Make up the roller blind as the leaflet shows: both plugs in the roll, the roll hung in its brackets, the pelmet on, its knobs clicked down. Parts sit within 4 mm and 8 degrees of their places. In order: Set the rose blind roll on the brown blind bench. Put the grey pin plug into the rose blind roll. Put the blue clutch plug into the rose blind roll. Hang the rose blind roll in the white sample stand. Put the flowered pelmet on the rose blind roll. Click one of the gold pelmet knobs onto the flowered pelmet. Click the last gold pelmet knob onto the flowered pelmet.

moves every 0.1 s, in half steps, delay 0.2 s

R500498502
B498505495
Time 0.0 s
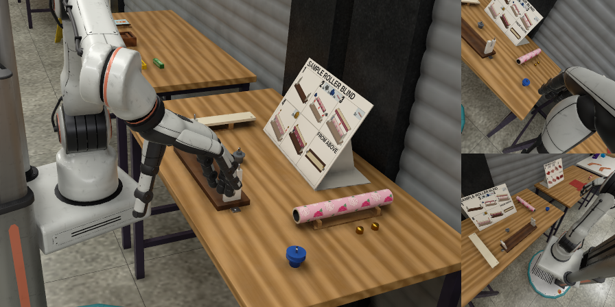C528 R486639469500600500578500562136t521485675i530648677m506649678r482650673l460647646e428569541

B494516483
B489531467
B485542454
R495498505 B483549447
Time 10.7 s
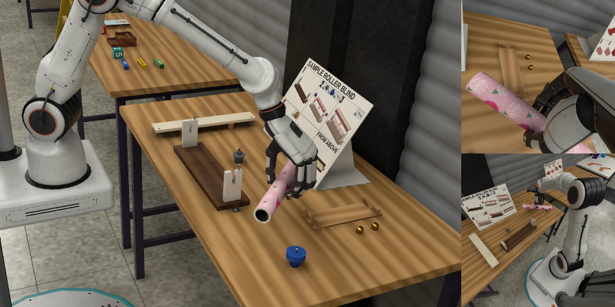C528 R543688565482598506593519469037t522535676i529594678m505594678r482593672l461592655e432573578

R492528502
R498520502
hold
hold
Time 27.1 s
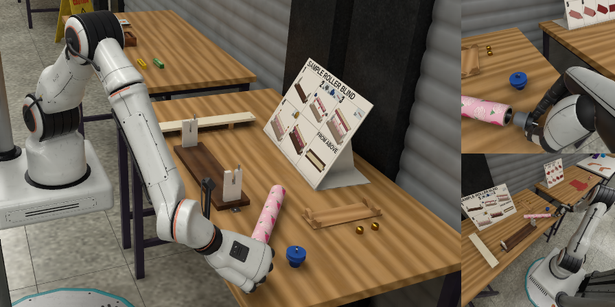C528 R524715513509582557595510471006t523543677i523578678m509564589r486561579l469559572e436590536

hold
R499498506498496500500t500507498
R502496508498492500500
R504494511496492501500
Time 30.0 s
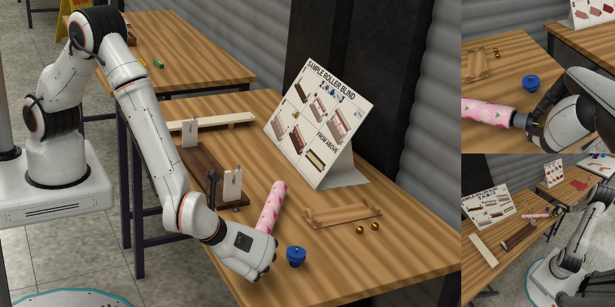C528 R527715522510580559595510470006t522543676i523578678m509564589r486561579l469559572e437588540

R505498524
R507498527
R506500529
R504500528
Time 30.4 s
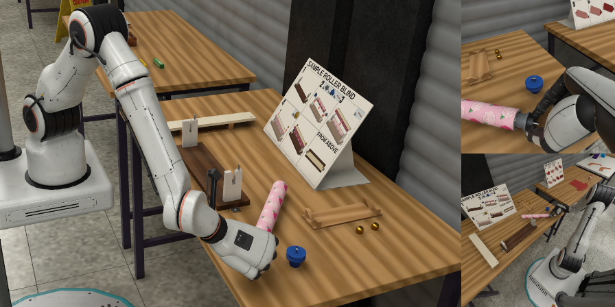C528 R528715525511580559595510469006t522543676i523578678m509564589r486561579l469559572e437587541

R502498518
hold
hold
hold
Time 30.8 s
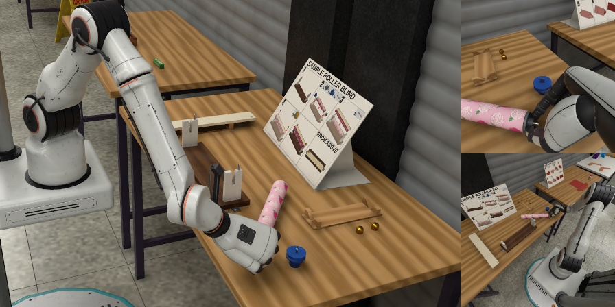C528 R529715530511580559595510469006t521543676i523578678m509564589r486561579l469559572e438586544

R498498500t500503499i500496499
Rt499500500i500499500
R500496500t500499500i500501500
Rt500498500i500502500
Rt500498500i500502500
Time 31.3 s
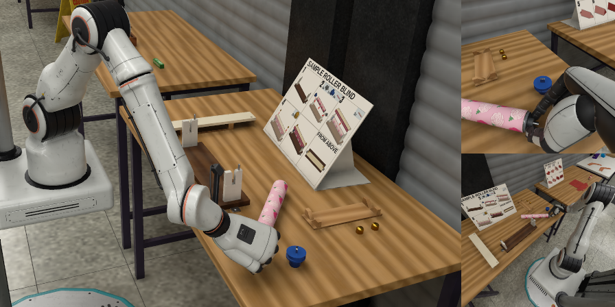C528 R529715530511580559595510469007t521543676i523579679m509564589r486561579l469559572e438586544

Rt501497500i500503500
Rt500492500i498513500m500499506r500498505l501498505
Rt500488500i498519499l500498504
Rt500484500i499521499m500498511r500496506l501498508
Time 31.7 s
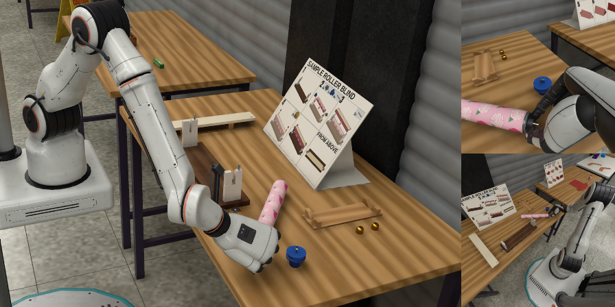C528 R529715530511580559595510469010t521541676i523580679m509564589r486561579l469559572e438586544

Rt500485500i499518500m500500506r500498507l501499504
Rt500491500m499502505r500499506
Rt500498500m499500505r500501505l500500502
Rt500502500i500501500r500500503l500500502
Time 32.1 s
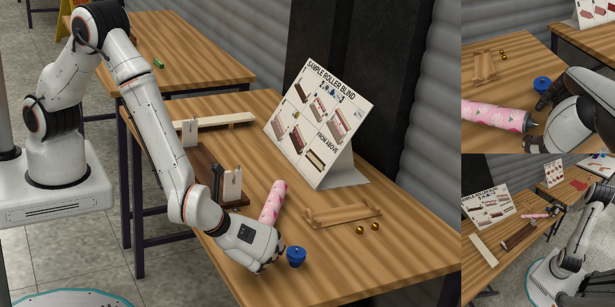C528 R529715530511580559595510469034t521526676i522601678m509562599r486557586l469556579e438586544

Rt500504501m500500502r500500503l500500502
Rm500500501l501500502
Rt500502500l501500502
R498488498l501500502
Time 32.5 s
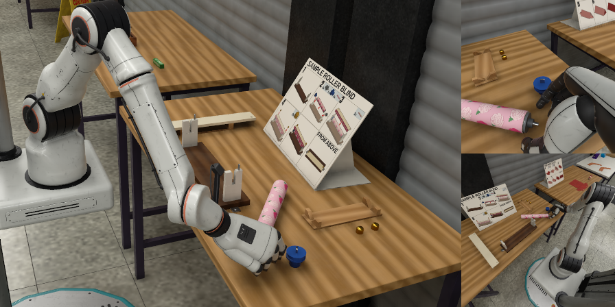C528 R529715530511580559595510469042t521522677i521609678m508562604r486557592l469556582e438586544

R497472495l500499502
R501456485500498498500
R512446477
R528450466501494496500
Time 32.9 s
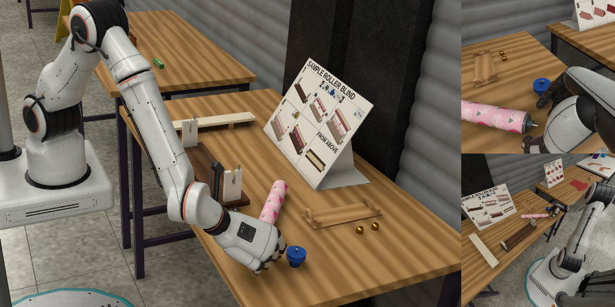C528 R529712529511580559595510469040t521524677i521609678m508562605r486557594l470556584e437585544

R547460452502488489500
R561476449504482487500
R569484458504482489500
R565494471504484491500
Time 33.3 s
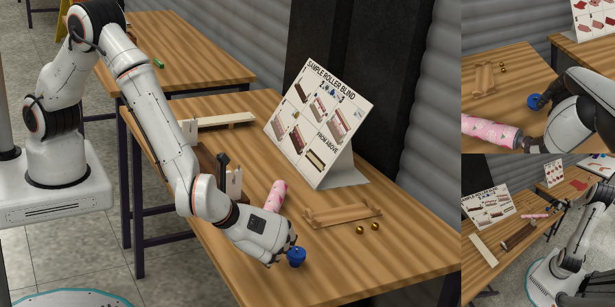C528 R535702522511579560596506474040t521524677i521609678m508562605r486557594l469555585e437586542

R552502485502488491500
R533510502500494492500
R517516515
R506516517
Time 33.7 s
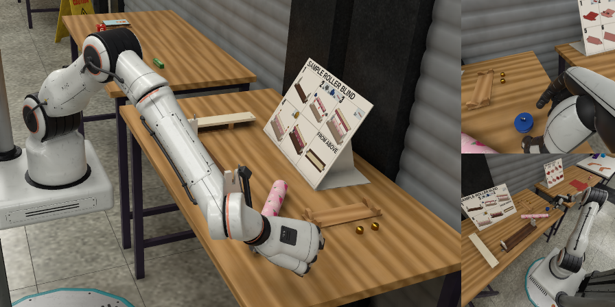C528 R547701515508577563599501486040t521524677i521609678m508562605r486557594l469555585e446599534

hold
hold
hold
hold
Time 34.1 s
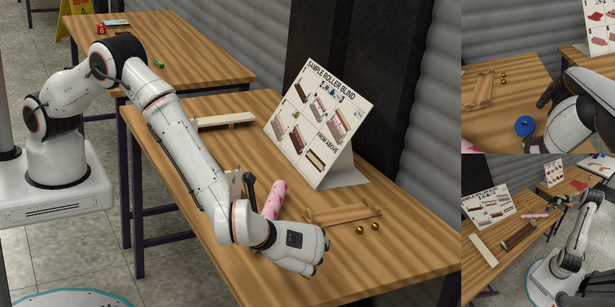C528 R551704517509577564599499487040t521524677i521609678m508562605r486557594l469555585e448601534

R500510512
R504522522502498500500
R506528527
R507526523
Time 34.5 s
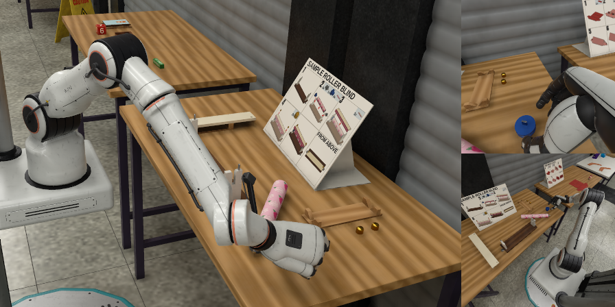C528 R551705518509577563599498487040t521524677i521609678m508562605r486557594l469555585e448601534

R504522522
R502518518
R498508513
hold
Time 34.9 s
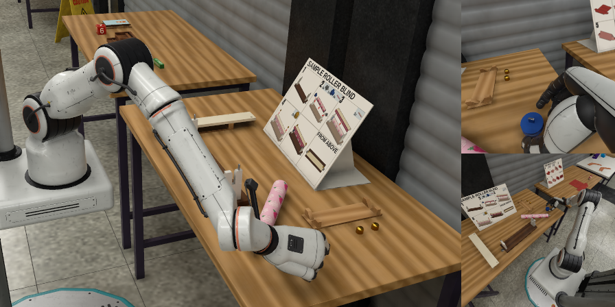C528 R553711523509576564599499488040t521524677i521609678m508562605r486557594l469555585e451603535

R498498500
hold
hold
hold
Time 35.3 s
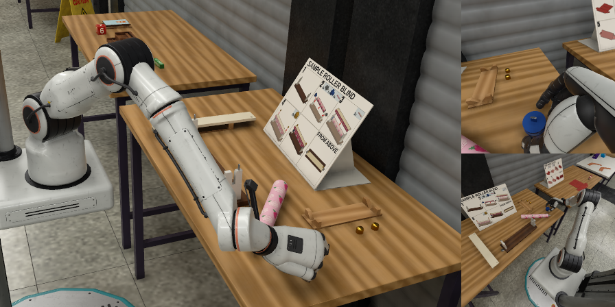C528 R553712524509576564599498488040t521524677i521609678m508562605r486557594l469555585e451603535

hold
R498496500
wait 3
Rt500505500i500494500
hold
Rt500505500i500494500
Rt500504500i500494500
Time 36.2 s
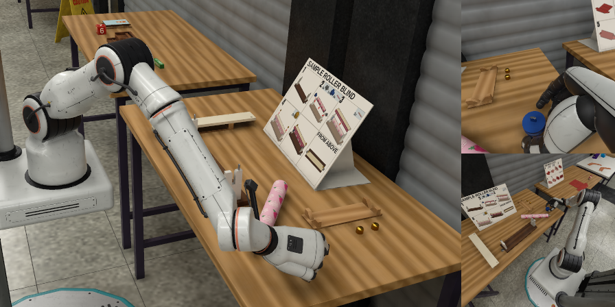C528 R553712524509576564599498488039t521525677i521608678m508562605r486557594l469555585e451603535

Rt500504500i500494500
Rt500504500i500494500
Rt500504500i499494500
Rt500499500i499494500
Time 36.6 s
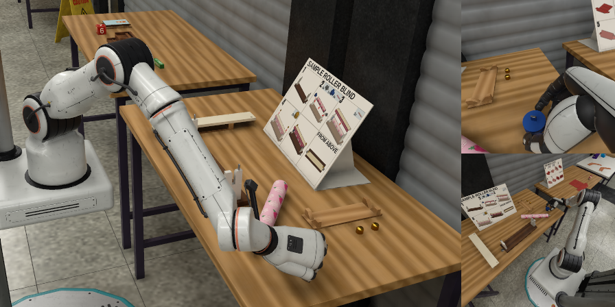C528 R553712524509576564599498488030t521530677i522602678m508562605r486557594l469555585e451603535

Rt501504499i501494498r500500499l501500499
Rt501511498i502490497m500500496r500500496l501501496
Rt501517496i502487496
Rt501516497m500500495r500500496l501501496
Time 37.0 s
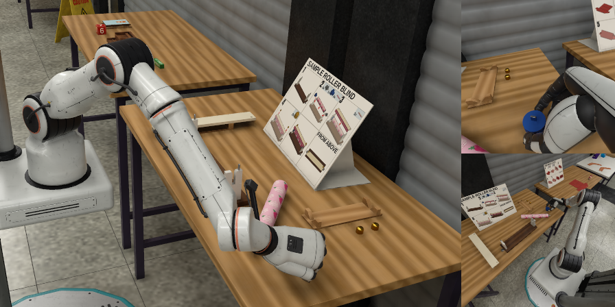C528 R553712524509576564599498488026t521531677i521596678m509562605r486557593l470555585e451603535

Ri501487497m500500495r500500496l501501496
R498486502i501486497r500501496
R501462504498498500500m500500496r500501496l500501497
R509450516495496507500m500500496r500501496l500501497
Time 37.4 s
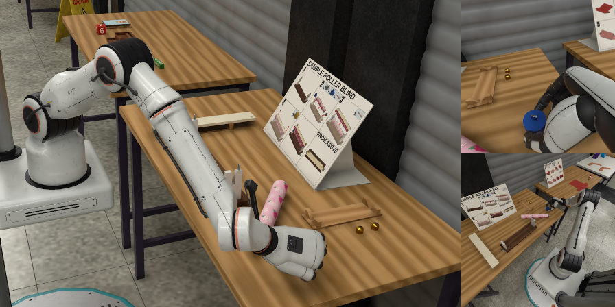C528 R553712524509576564599498488024t521534676i522596678m509562599r486557588l470557579e451603535

R522456538489490516500
R535468560482486522500m500500496r500501496l500501497
R543476571476486525500
R546482576472488524500m500501497r499502498l500501498
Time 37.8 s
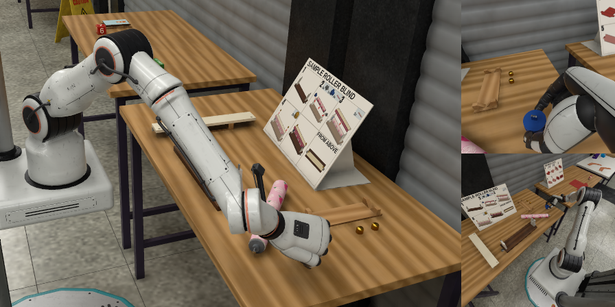C528 R555704527502579562600504491024t521534676i521596678m509562594r486558583l470558575e451599539

R546484576468490523500
R542482577467492519500m500502498r499502499
R535478581465494517500
R523476585462496516500
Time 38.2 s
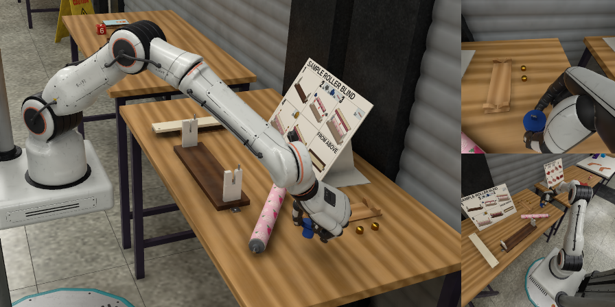C528 R563701542482588545598521498024t521534676i521596678m509563590r486559580l469559573e457598551

R513474587462496512500
R505474587463496509500
R498476590461498510500
R488478594461498508500
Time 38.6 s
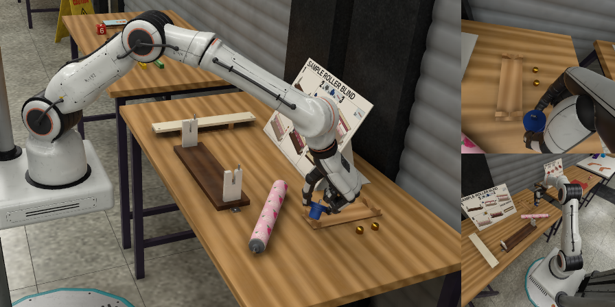C528 R569697558470593520595532494025t521534676i521596678m509564589r485560580l469559573e460595566

R479478600460498506500
R471484600460498504500
R466494595460498502500
R466502595459498500500
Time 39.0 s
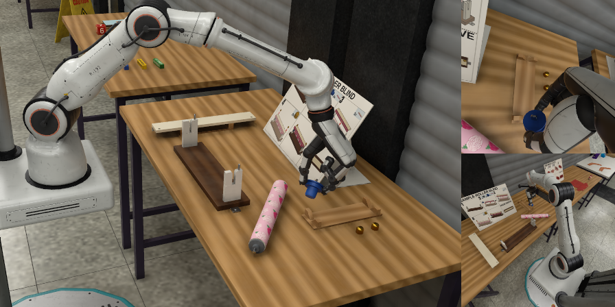C528 R567692577465593493593534485025t521534676i521596678m509564589r485560580l469559573e458592581

R469510592461498498500
R470522596460498494500
R472534595462498491500
R475546597463496489500
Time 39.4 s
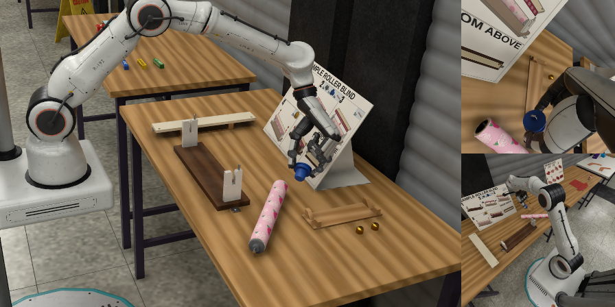C528 R561692596467588467593526476025t521534676i521596678m509564589r485560580l469559573e456591597

R478554592465496487500
R477564580469496486500
R479572559475494487500
R481568526482496489500t499514497r500501499
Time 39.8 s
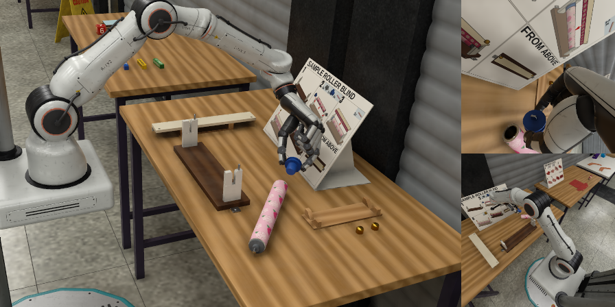C528 R557699613474580446595512473025t521534676i521596678m509564589r485560580l469559573e457598614

R485550495
R490526480
hold
hold
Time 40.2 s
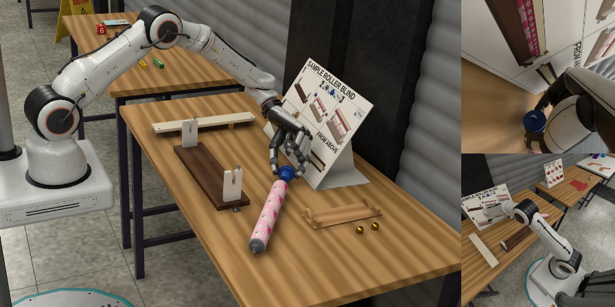C528 R554713622484572432597498474025t520534676i521596678m509564589r486561580l469559573e459607623

hold
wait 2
Rt502514497
R501500496
hold
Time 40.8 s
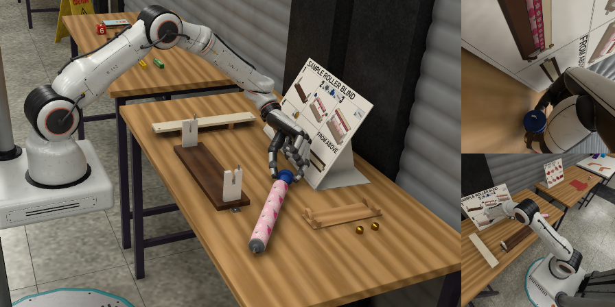C528 R554714621483572433597498474024t520534676i521596678m509564589r486561580l469559573e459607622

R499498496
hold
hold
R495498493500498500500
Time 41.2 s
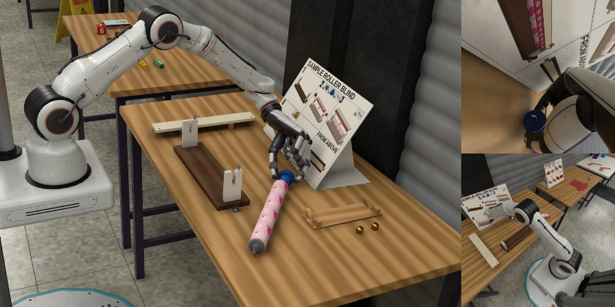C528 R554714620483572433597499474024t520534676i521596678m509564589r486561580l469559573e459607622

R489496488498498500500
R487496488498498498500
R488496490498498498500
hold
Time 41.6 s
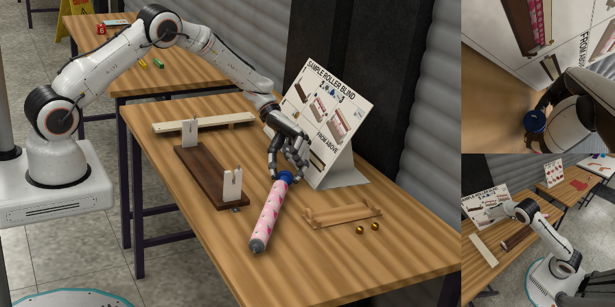C528 R553714619484572432597499475024t521534676i521596678m509564589r486561580l469559573e458606622

hold
hold
R496500493498502502500
R495500487
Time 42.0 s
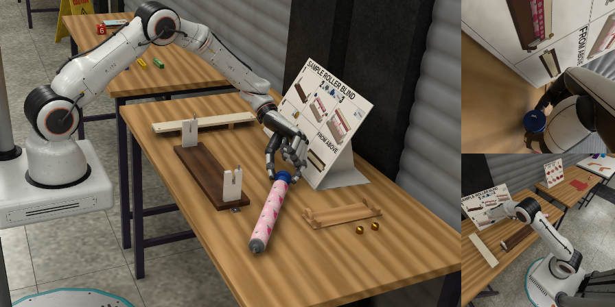C528 R552714618485571431597498476024t521534676i521596678m509564589r486561580l469559573e457604621

R495500485498500502500
R495498485496500503500
R496496489494500501500
R496498493494500501500
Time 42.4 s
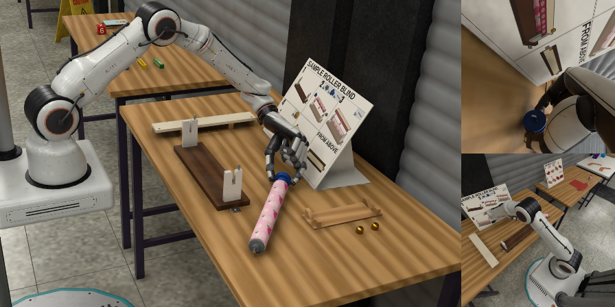C528 R551714616484570431597499476024t521534676i521596678m509564589r486561580l469559573e458604621

R497500496492500502500
R497500496492500502500
R496498493492500502500
R495498487494500501500
